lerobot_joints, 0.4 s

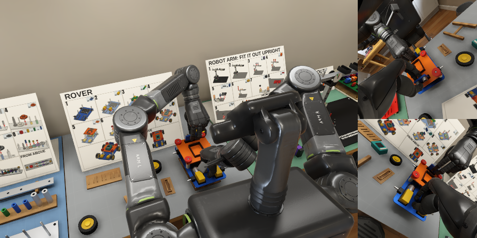R joints 122 17 -99 141 67 -88 118, 329 -10 65, 1 1 -100, 99 15 1, 0, tips 15 36 124, 16 57 126, 6 44 74, -9 40 67, -21 39 60. L joints 111 3 -94 57 132 -110 -118, 478 -7 110, 4 -3 -100, 100 4 4, 10, tips 15 -34 124, 24 -59 125, 6 -58 125, -10 -43 56, -22 -42 51. Torso joints 179. Base. Camera -156 249 758, 73 -23 -64, -30 -95 0
{"right_j1.pos": 121.9, "right_j2.pos": 17.5, "right_j3.pos": -99.3, "right_j4.pos": 141.3, "right_j5.pos": 67.2, "right_j6.pos": -88.0, "right_j7.pos": 117.7, "right_grip.pos": 0, "right_thumb_x.pos": 14.9, "right_thumb_y.pos": 35.8, "right_thumb_z.pos": 124.4, "right_index_x.pos": 15.8, "right_index_y.pos": 57.4, "right_index_z.pos": 125.6, "right_middle_x.pos": 6.1, "right_middle_y.pos": 43.7, "right_middle_z.pos": 74.3, "right_ring_x.pos": -9.4, "right_ring_y.pos": 40.2, "right_ring_z.pos": 66.5, "right_little_x.pos": -21.3, "right_little_y.pos": 39.5, "right_little_z.pos": 59.7, "left_j1.pos": 110.6, "left_j2.pos": 3.0, "left_j3.pos": -94.1, "left_j4.pos": 57.2, "left_j5.pos": 132.2, "left_j6.pos": -109.7, "left_j7.pos": -117.8, "left_grip.pos": 10, "left_thumb_x.pos": 15.4, "left_thumb_y.pos": -33.6, "left_thumb_z.pos": 124.1, "left_index_x.pos": 24.0, "left_index_y.pos": -58.8, "left_index_z.pos": 125.0, "left_middle_x.pos": 6.1, "left_middle_y.pos": -58.1, "left_middle_z.pos": 125.2, "left_ring_x.pos": -9.8, "left_ring_y.pos": -42.8, "left_ring_z.pos": 55.9, "left_little_x.pos": -21.9, "left_little_y.pos": -41.9, "left_little_z.pos": 50.6, "t1.pos": 179.4, "forward.pos": 0.0, "left.pos": 0.0, "turn_left.pos": 0.0}

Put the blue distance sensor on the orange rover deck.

{"right_j1.pos": 121.4, "right_j2.pos": 17.3, "right_j3.pos": -100.0, "right_j4.pos": 141.2, "right_j5.pos": 66.8, "right_j6.pos": -88.0, "right_j7.pos": 117.7, "right_grip.pos": 2, "right_thumb_x.pos": 15.9, "right_thumb_y.pos": 35.8, "right_thumb_z.pos": 124.3, "right_index_x.pos": 14.8, "right_index_y.pos": 61.4, "right_index_z.pos": 126.6, "right_middle_x.pos": 5.8, "right_middle_y.pos": 43.6, "right_middle_z.pos": 74.2, "right_ring_x.pos": -9.5, "right_ring_y.pos": 40.2, "right_ring_z.pos": 66.5, "right_little_x.pos": -21.1, "right_little_y.pos": 39.4, "right_little_z.pos": 59.7, "left_j1.pos": 110.3, "left_j2.pos": 3.0, "left_j3.pos": -94.1, "left_j4.pos": 57.1, "left_j5.pos": 131.9, "left_j6.pos": -109.6, "left_j7.pos": -118.0, "left_grip.pos": 0, "left_thumb_x.pos": 15.9, "left_thumb_y.pos": -48.6, "left_thumb_z.pos": 119.1, "left_index_x.pos": 22.6, "left_index_y.pos": -51.2, "left_index_z.pos": 122.3, "left_middle_x.pos": 5.5, "left_middle_y.pos": -49.8, "left_middle_z.pos": 121.9, "left_ring_x.pos": -9.9, "left_ring_y.pos": -42.2, "left_ring_z.pos": 56.2, "left_little_x.pos": -21.4, "left_little_y.pos": -41.5, "left_little_z.pos": 50.9, "t1.pos": 178.9, "forward.pos": 0.0, "left.pos": 0.0, "turn_left.pos": 0.0}
